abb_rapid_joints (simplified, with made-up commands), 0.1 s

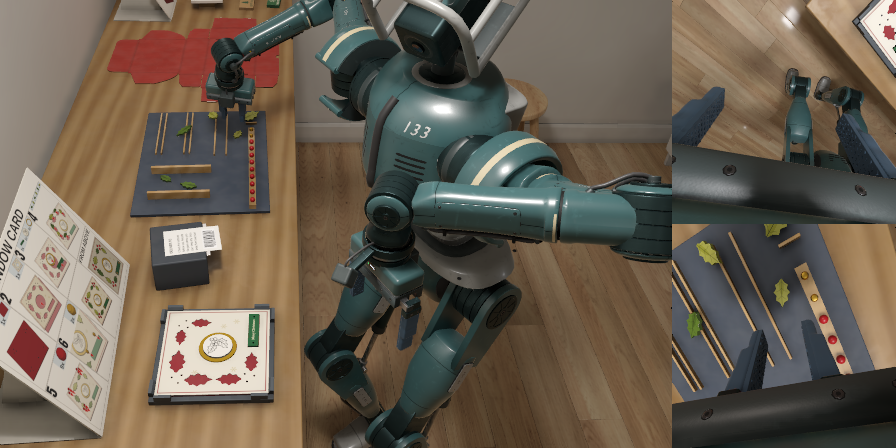R joints 83 124 -106 113 -112 75 -55, 134 -624 101, -15 -27 -95, -77 64 -6, 35. L joints -19 123 34 129 -58 80 -129, 323 263 309, 0 0 -100, 0 -100 0, 110. Torso joints 422. Base. Camera 784 812 1084, -43 -63 -65, -84 53 4
T_ROB_R: MoveAbsJ [83.1,123.7,-105.8,112.7,-112.3,75.3,-54.9], v10, fine, tool0;
T_ROB_R: g_MoveTo 34.7;
T_ROB_L: MoveAbsJ [-18.5,123.2,34.1,128.6,-58.1,79.5,-129.2], v10, fine, tool0;
T_ROB_L: g_MoveTo 110.0;
Set_torso [421.8];
Set_base [0.0,0.0,0.0];

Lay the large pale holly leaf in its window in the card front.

T_ROB_R: MoveAbsJ [86.4,128.1,-110.4,104.7,-115.3,70.3,-45.2], v500, fine, tool0;
T_ROB_L: MoveAbsJ [-18.5,123.3,34.2,128.5,-58.0,79.6,-129.2], v10, fine, tool0;
Set_torso [420.9];
Set_base [0.0,-0.1,0.0];
